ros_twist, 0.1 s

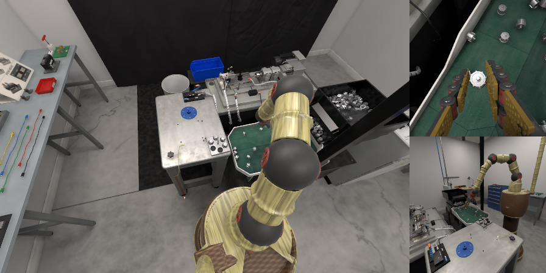R 551 -464 109, 25 -52 -82, -91 -42 0, 26. Base. Camera 44 164 1035, 50 -17 -85, -32 -95 0

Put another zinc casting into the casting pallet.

twist: {linear: {x: -0.014, y: 0.229, z: 0.013}, angular: {x: 0.00, y: 0.03, z: 0.28}}
gripper: {position: 0.000}
cmd_vel: {linear: {x: 0.000, y: 0.000}, angular: {z: 0.00}}
